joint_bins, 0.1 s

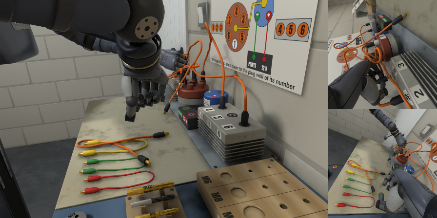R joints 70 83 -86 111 118 -58 -52, 391 -307 145, -16 6 -98, 34 94 0, 12, tips 17 28 106, 17 66 108, 7 43 74, -10 40 66, -21 39 60. L joints 46 43 -66 100 12 -27 -22, 646 135 123, 88 15 -46, -17 99 0, 2, tips 18 -34 106, 18 -58 108, 7 -45 62, -10 -43 56, -22 -42 51. Torso joints 786. Base. Camera 372 -721 321, 18 91 -37, 98 -21 -6

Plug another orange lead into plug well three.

128 128 128 128 128 128 128 32 128 128 128 128 128 128 128 128 128 128 128 128 128 128 128 128 127 128 126 128 129 128 0 128 128 128 128 128 128 128 128 128 128 128 128 128 128 128 128 128 128 128
